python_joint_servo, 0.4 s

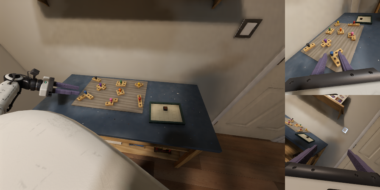R joints -37 22 66 121 -54 75 -87, 314 -398 244, 81 58 -7, 56 -72 40, 128. L joints -33 58 55 55 -66 86 -90, 311 668 78, 71 -41 -58, -50 -87 0, 46. Torso joints 355. Base. Head 33 46. Camera 138 44 526, 59 38 -71, 54 -84 0
right.servo_j([-0.649, 0.385, 1.158, 2.118, -0.942, 1.306, -1.525])
right.gripper.move(0.128)
left.servo_j([-0.568, 1.014, 0.953, 0.962, -1.160, 1.509, -1.567])
left.gripper.move(0.046)
torso.move(0.355)
base.move(0.000, 0.000, 0.000)
head.move(0.570, 0.795)

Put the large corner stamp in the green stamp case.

left.servo_j([-0.497, 1.003, 0.850, 0.967, -1.166, 1.450, -1.570])
